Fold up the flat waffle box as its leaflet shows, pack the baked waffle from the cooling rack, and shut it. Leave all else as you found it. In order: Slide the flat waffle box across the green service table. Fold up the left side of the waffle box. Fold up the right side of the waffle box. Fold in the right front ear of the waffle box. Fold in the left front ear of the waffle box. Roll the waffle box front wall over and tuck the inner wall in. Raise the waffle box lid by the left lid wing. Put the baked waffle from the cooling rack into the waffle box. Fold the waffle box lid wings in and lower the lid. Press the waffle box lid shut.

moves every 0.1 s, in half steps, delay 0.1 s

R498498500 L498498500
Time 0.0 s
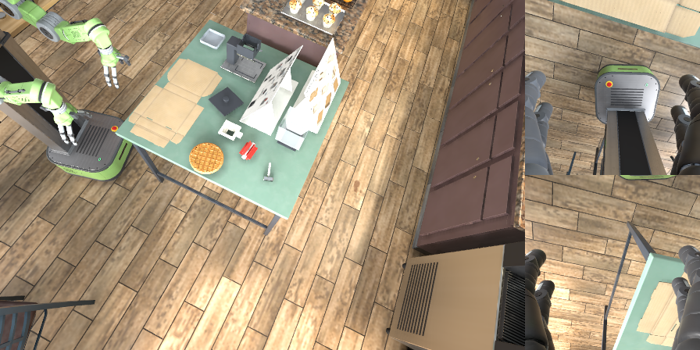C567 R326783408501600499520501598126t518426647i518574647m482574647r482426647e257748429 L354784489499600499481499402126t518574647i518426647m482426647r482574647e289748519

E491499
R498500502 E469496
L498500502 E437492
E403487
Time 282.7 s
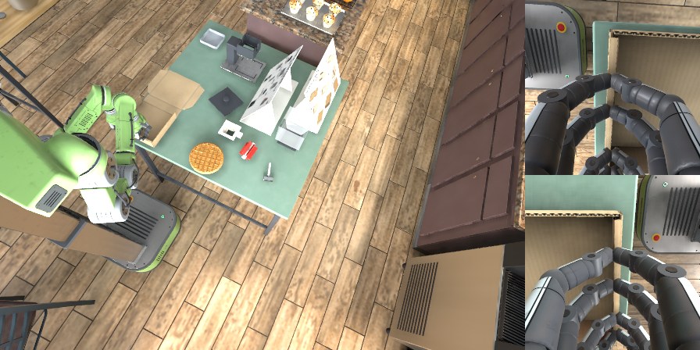C567 R385806416499600501459501409000t519496646i518506646m482505646r482496646e394758342 L363809426503600501540498592000t518503645i518494645m482493646r482503644e312771374

Rt500525484
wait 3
R503504507
hold
hold
R504502503
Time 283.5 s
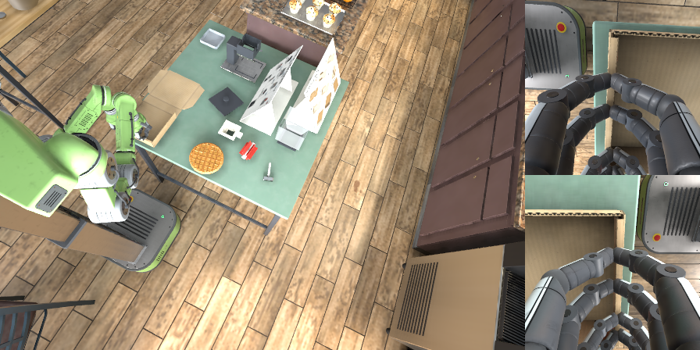C567 R386806417499600501459501409000t519496646i518506646m482505646r482496646e394758343 L363809426503600501540498592000t518503645i518494645m482493646r482503644e312771374

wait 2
R502506504
R502510504
R502510504
R502510504
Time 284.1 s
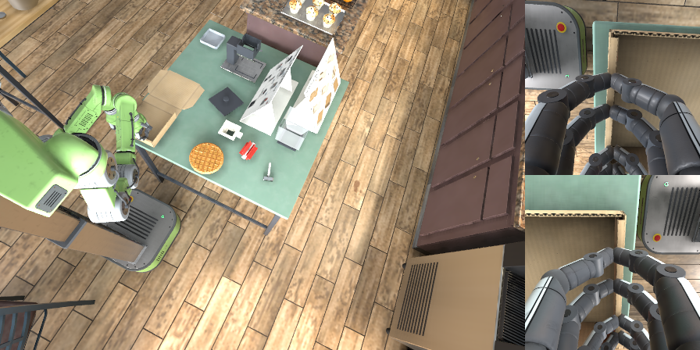C567 R386807417499600501459500409000t519496646i518506646m482505646r482496646e394758343 L363809426503600501540498592000t518503645i518494645m482493646r482503644e312771374

R502510504
R503512501
R502514499
R502518499 Lr500466477
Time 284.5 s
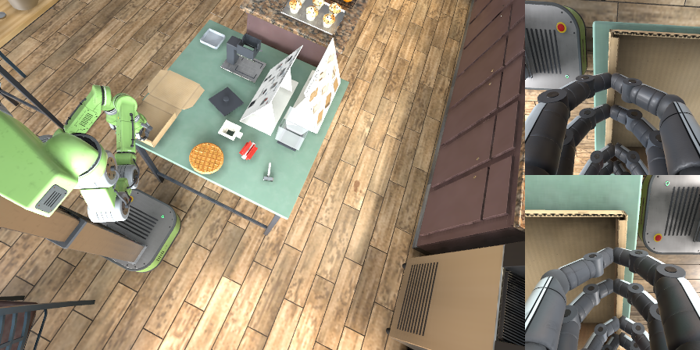C567 R386808417499600502459501409000t519496646i518506646m482505646r482496646e394759342 L363809426503600501540498592000t518503645i518494645m482493646r482504645e312771374

R503520501
R503524501
R503526501
R504530500i500465476
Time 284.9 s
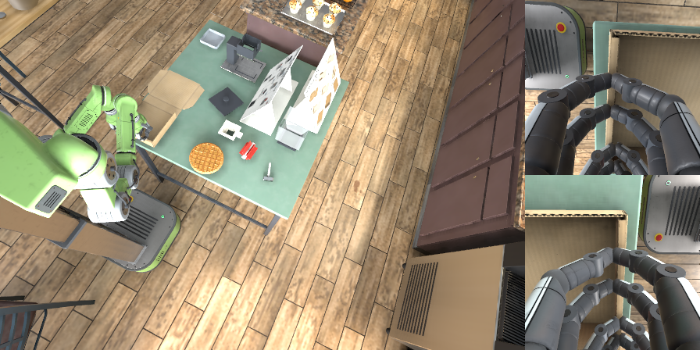C567 R386808417499600502459501409000t519496646i518505645m482505645r482496646e394759343 L363809426503600501540498592000t518504645i518494645m482494646r482504645e312771374

R503532501
R503536501 L498536496i500535477
R502538499
R502538499
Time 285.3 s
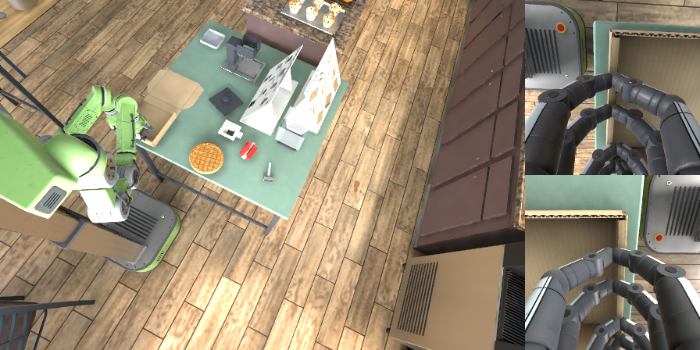C567 R386808418499600502459501409000t519496646i518505645m482504645r482495646e394759343 L363809426503600501540498592000t518504645i518495645m482494645r482505645e312771374

R502538499i500466477
hold
Rm500466477
hold
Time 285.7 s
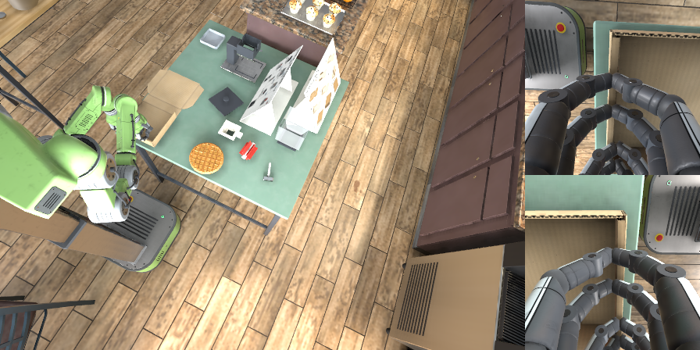C567 R386808418499600502459501409000t519496646i518504644m482504645r482495646e394760343 L363809426502600501540498592000t518504645i518495645m482494645r482505646e312771374

hold
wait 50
R501534497 L496530497
R501528497 L496526497
R501524497 L497522499
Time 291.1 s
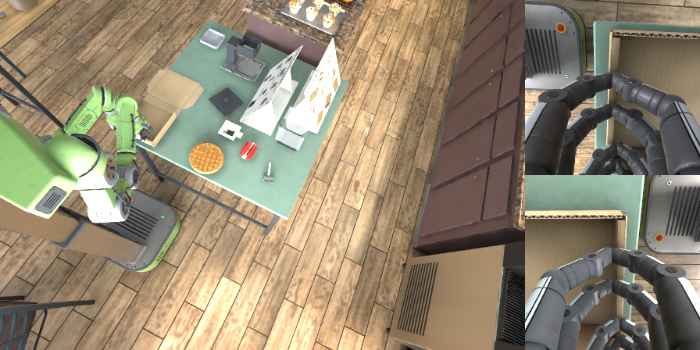C567 R386808418499600502459501409000t519496646i518504644m482504645r482495646e394760343 L363809426502600501540498592000t518504645i518495645m482495645r482505646e312771374

R501518497 L497516499497500504500
R501514497 L497512499
R501510497e500506496 L497506499r500464475e496490495
R501504497 L497502499
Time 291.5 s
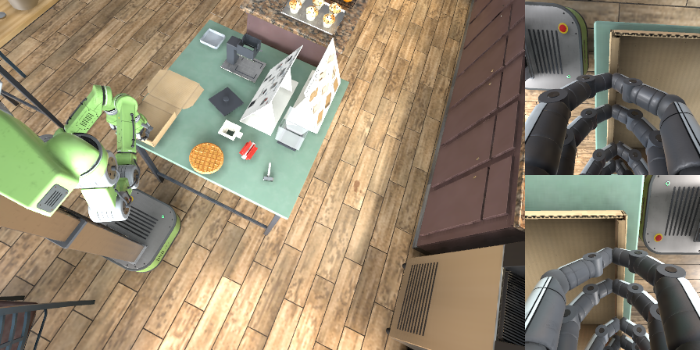C567 R386808418499600501459501409000t519496646i518505645m482504645r482495646e394759343 L363809426502600500540499591000t518504645i518495645m482495645r482505646e312770374

R501498497 L497494499t500477486m500535476r500465476
R500488500504500498500m500465476 L494478505t500484491i500526485m500527484r500473484
R499478507505500497500i500465476 L493462512t500496497i500510495m500510494r500490494
R499476512507500497500 L492458520t500510501i500492501m500492500r500509500
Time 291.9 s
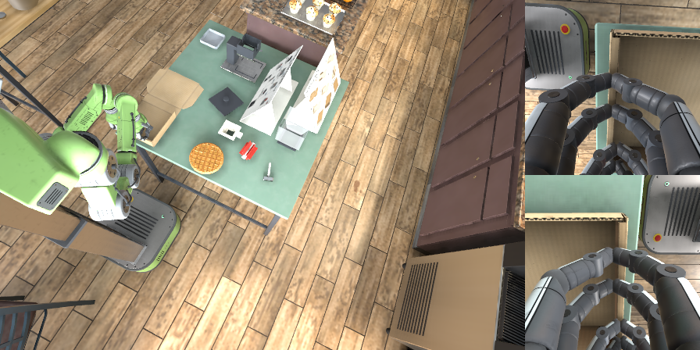C567 R386806418499600502459502409000t519496646i518505645m482505646r482495646e394759342 L363805427501600500540500592000t518504645i518494646m482495646r482504646e312766375

R498476519507500497500 L489464528500502500500t500505501i500496501m500496501r500505501
R498484528507500497500 L486472536503510501500t500509501i500491501m500491501r500510501
R498492537509500496500 L483480544506520499500t500504501i500495501m500495501r500505501
R498500543511500495500 L479488550506524499500t500508500i500491500m500491500r500509500
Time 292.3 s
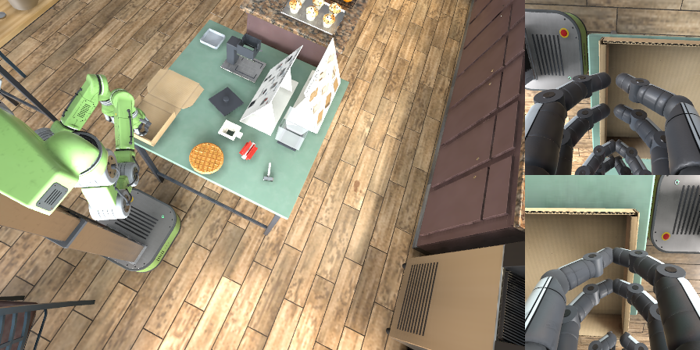C567 R386802422501600507459507409000t519496646i518505646m482505646r482495646e394758345 L360799433501600500543499590005t518511646i518490646m482489647r482510646e314762377

R498504547512500497500 L476492556506526499500t500502500i500497500m500497500r500503500
R497508546512500497500 L473496559508526498500t500506500i500493500m500493500r500507500
R497512539512500497500 L474500561508526498500t500502500i500497500m500497500r500503500
R496522529 L474500561509526500500t500508500i500492500m500492500r500508500
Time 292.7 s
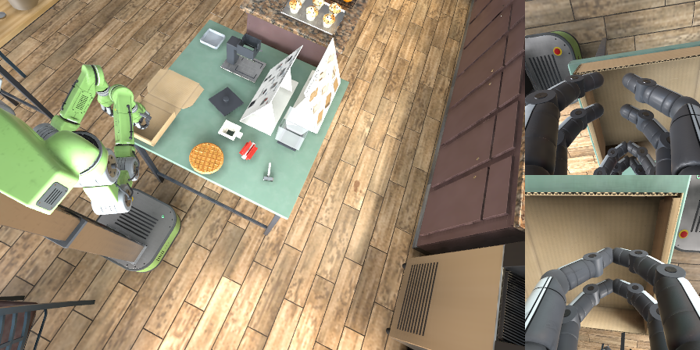C567 R386803433505599514460514410000t519496646i518505645m482505646r482495646e393759350 L356797445502600504559495581018t518517646i518483646m482483647r482517646e315761382

R495532518505500497500 L474498561509526500500t500502500i500498500m500498500r500502500
R495542509 L475498563508526498500t500507500i500493500m500493500r500507500
R495546504504500500500 L475498563508526498500t500502500i500497500m500498500r500503500
R495550503504500500500 L476500562509526500500t500508500i500492500m500492500r500508500
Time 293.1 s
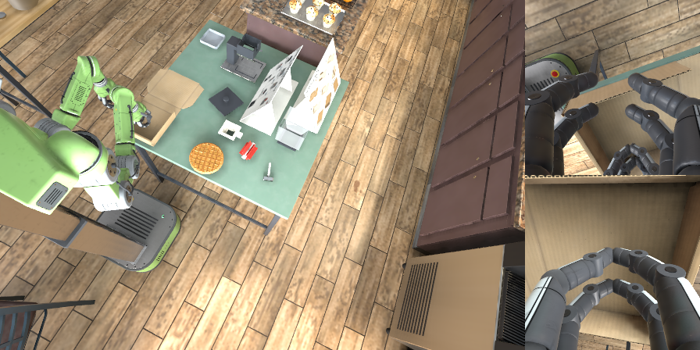C567 R385811438507598518460519410000t519496646i518505646m482505646r482495646e392763352 L350797461505599509575490565032t518524647i518476647m482476647r482524646e317760391

R495546504504500498500 L480506560509524500500t500502500i500498500m500498500r500502500
R498532501504500498500 L484514559507522501500t500507500i500493500m500493500r500507500
R501518497 L488518559507522501500t500502500i500498500m500497500r500502500
R501510497 L492522557507520501500t500507500i500492500m500492500r500508500
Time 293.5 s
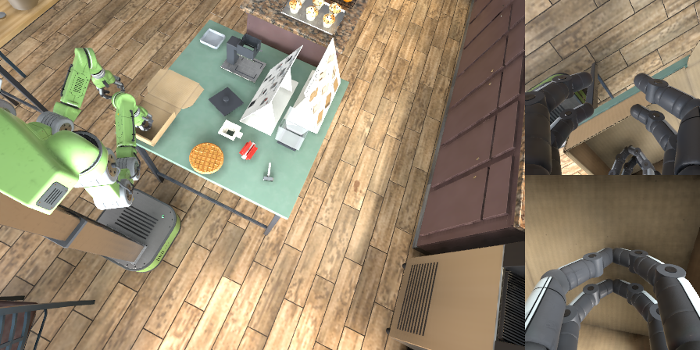C567 R384818439508598519460521411000t519496646i518505646m482505646r482495646e392765352 L346798473506599512585488552041t518529647i518472647m482472647r482528647e317760397

R501510497 L494528556507520501500t500502500i500498500m500498500r500502500
R501512497 L496530557507520501500t500507500i500493500m500493500r500507500
R501512497 L496532557510520502500t500502500i500498500m500498500r500502500
R500514496 L495532555510520502500t500507500i500492500m500492500r500508500
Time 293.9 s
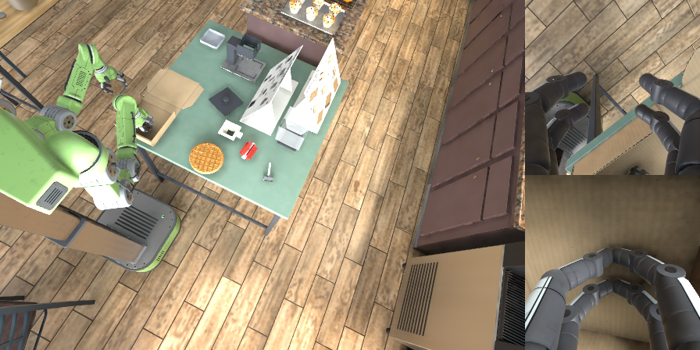C567 R384820439508598520460522411000t519496646i518505645m482505646r482495646e392766351 L344805487507599515592488536054t518536647i518465647m482465647r482535647e318759407

R500520496 L497534555507520501500t500502500i500497500m500498500r500503500
R501524497 L497534555507520501500t500507500i500492500m500493500r500507500
R501528497 L497534555507520501500t500502500i500498500m500498500r500502500
L495534555507520501500t500507500i500493500m500492500r500507500
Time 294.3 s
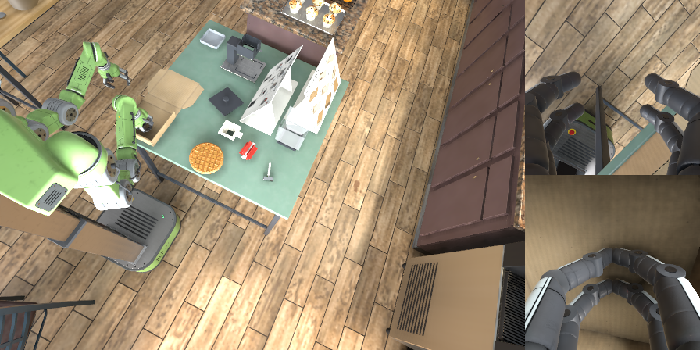C567 R384821439508597521460522411000t519496646i518505645m482504645r482495646e392766351 L343812499509598518597487521066t518541647i518459647m482460647r482540647e319757415

L495532554507518501500t500510500i500489500m500489500r500511500
L497522535507512501500t500516500i500484500m500484500r500516500
L500508513t500518500i500482500m500482500r500518500
Lt500516500i500482500m500481500r500519500
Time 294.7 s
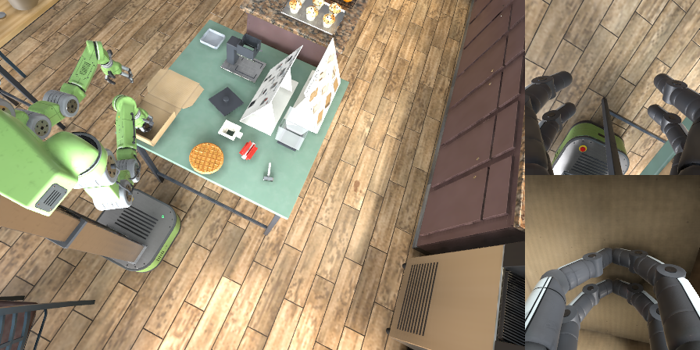C567 R384821439508597521460522411000t519496646i518505645m482504645r482495646e392766351 L342817508510597521599488510091t518554647i518447647m482447647r482553647e319756420

Lt500515500i500482499m500482499r500518499
Lt500509500
Lt500506500
L502504504t500505499r500502500
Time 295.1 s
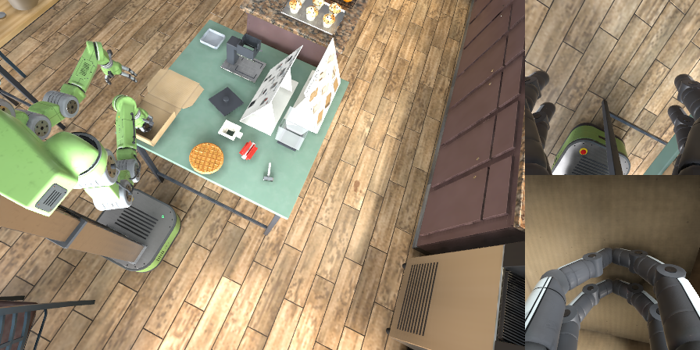C567 R384821439508597521460523411000t519496646i518505645m482504645r482495646e392766351 L342817508510597522599488510126t518571647i518427646m482427646r482573646e319756420

L503506505t500502500
hold
hold
hold
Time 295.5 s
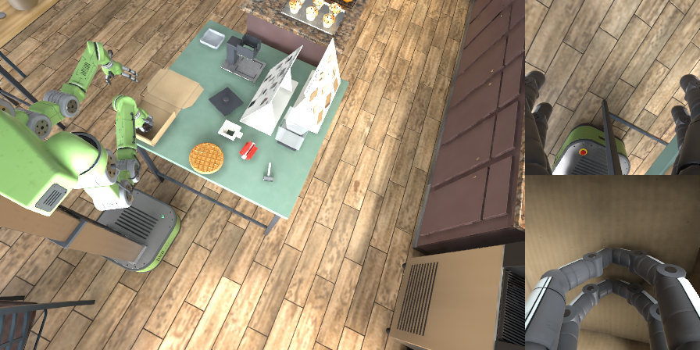C567 R384821439508597521460523411000t519496646i518505645m482504645r482495646e392766351 L343817509510597522599487510126t518574647i518426646m482426646r482574646e319756421

Lt500501499i500499500m500499500
Lt500507496i500493497m500493497r500507497
Lt500517490i500483491m500483491r500517491
Lt500523484i500476485m500476485r500524485
Lt500520484i500478485m500478485r500522485
hold
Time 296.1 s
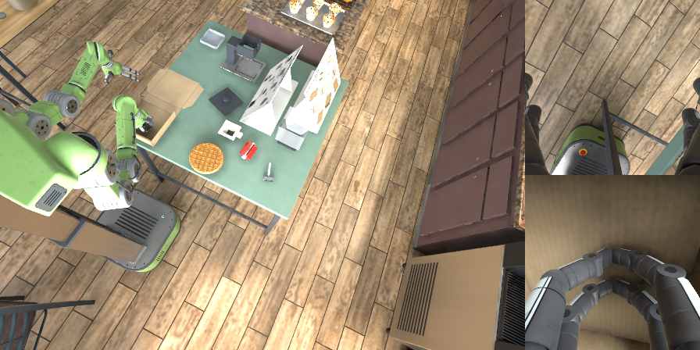C567 R384821439508597521460523411000t519496646i518505645m482504645r482495646e392766351 L343817509510597522599487510126t518589638i518412639m482412639r482588639e319756421

hold
hold
hold
L501518506500502500500
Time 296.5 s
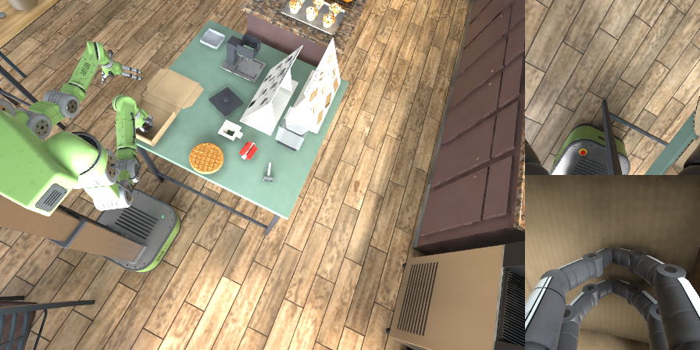C567 R384821439508597521460523411000t519496646i518505645m482504645r482495646e392766351 L343817509510597522599487510126t518601627i518398629m482398629r482602629e319756421

L501534511
L502542513498502501500
L502542513500504500500
L502542513
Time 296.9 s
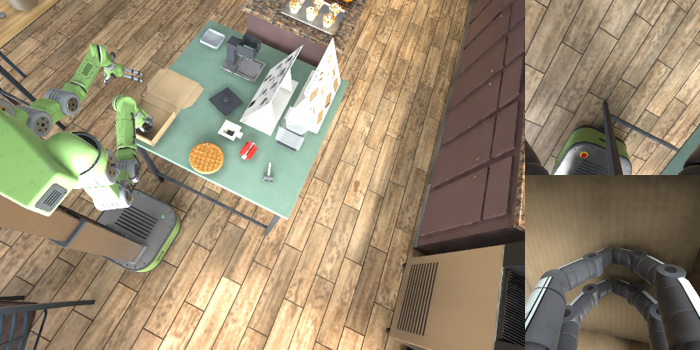C567 R384821439508597521460523411000t519496646i518505645m482504645r482495646e392766351 L343824510510597521599488508126t518601627i518398629m482398629r482602629e320755423

L503540512500502500500
L511532513
L519526511
L525524510
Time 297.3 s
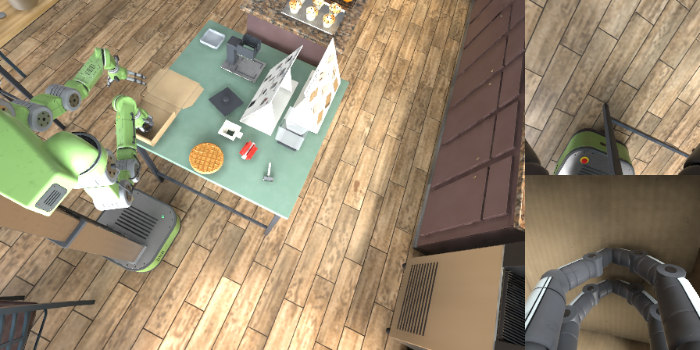C567 R384821439508597521460523411000t519496646i518505645m482504645r482495646e392766351 L344831513510597521599488507126t518601627i518398629m482398629r482602629e321754427

L528524509
L530524508
L529522506
L524518508
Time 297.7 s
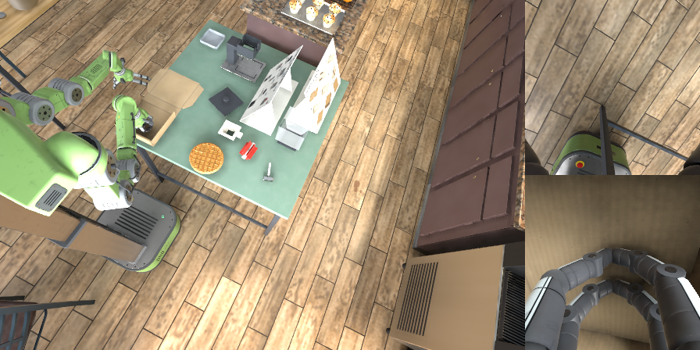C567 R384821439508597521460523411000t519496646i518505645m482504645r482495646e392766351 L350836514510597521599488507126t518601627i518398629m482398629r482602629e324750431

L520518508e516474524
L518512505
L511498504500502500500
L504482505
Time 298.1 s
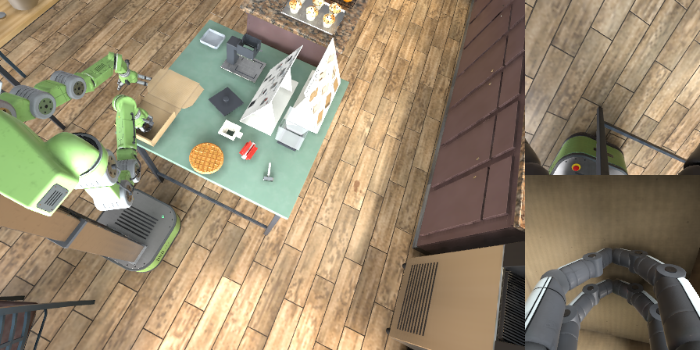C567 R384821439508597521460522411000t519496646i518505645m482504645r482495646e392766351 L355839515511597521599488506126t518601627i518398629m482398629r482602629e328744436

L501478502498502501500
L501478502498504501500
L501480502498504501500r500501499
L500482500498504501500
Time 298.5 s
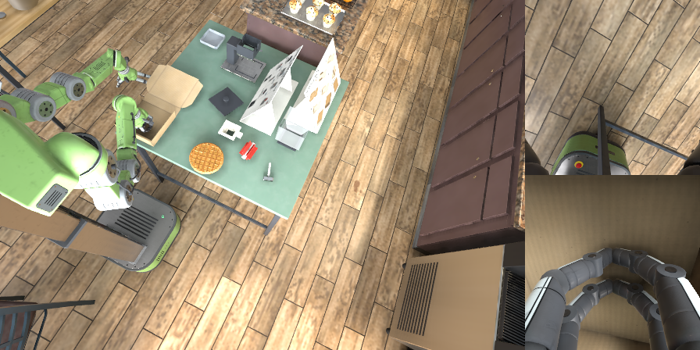C567 R384821439508597521460522411000t519496646i518505645m482504645r482495646e392766351 L355834516510597520599489504126t518601627i518398629m482398629r482601630e328745435

L500480500499504503500r500502498
L500478500497506504500r500502497
L500478500496506502500r500503497
L497478499498506501500r500504496
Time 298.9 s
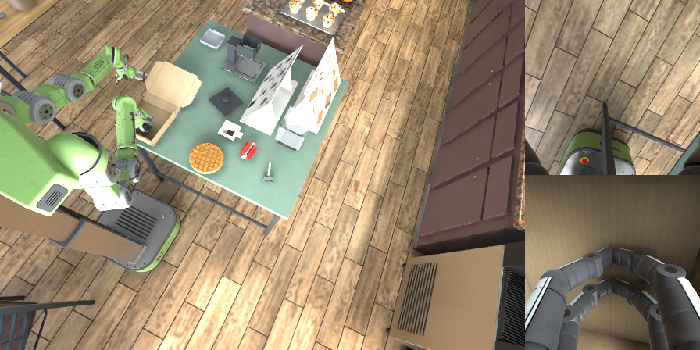C567 R384821439508597521460523411000t519496646i518505645m482504645r482495646e392766351 L354830515509598519600490501126t518601627i518398629m482398629r482600631e327745434

R502528495 L496478497498504501500
L497476495496504502500r500504496
L497478495496506502500r500504496
Ri500466477 L499480494496506502500r500505496
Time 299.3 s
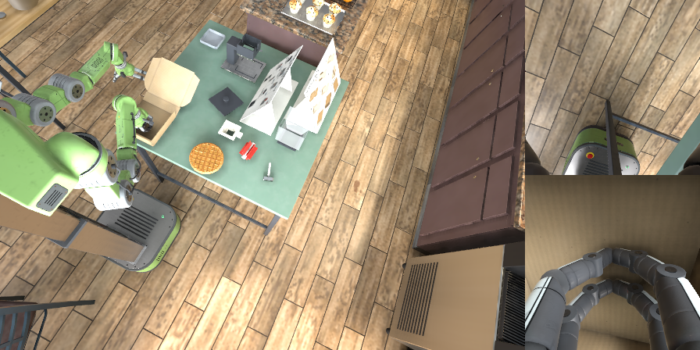C567 R384821439508597521460523411000t519496646i518505645m482504645r482495646e392766351 L353825515509598517600492497126t518601627i518398629m482398629r482600630e327745433

L497480493496506502500r500505495
L497478493499506503500r500505495
L496480491499504503500
L497482490496504502500
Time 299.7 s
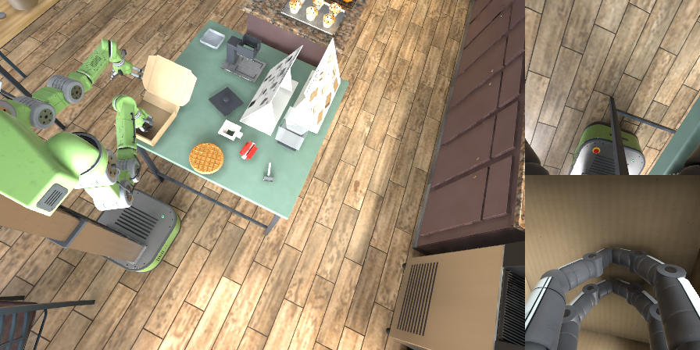C567 R384821439508597521460523411000t519496646i518505645m482504645r482495646e392766351 L352821513508598516600493494126t518601627i518398629m482398629r482600630e326746432

L497482490496506502500r500506495
L497482488498506501500r500507494
L496484487498506501500
L496484487496506502500
